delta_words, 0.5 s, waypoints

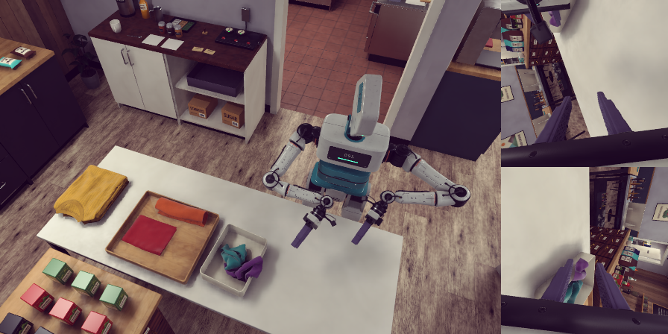R 210 1541 785, -61 47 -64, -32 -88 -34, 45. L 494 1504 784, -57 57 -59, 40 82 42, 51. Base. Camera 1721, 0 77 64, 100 1 0

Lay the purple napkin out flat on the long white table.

R right 1 near 1 tipaway 0 L right 1 tipaway 0 B501500480
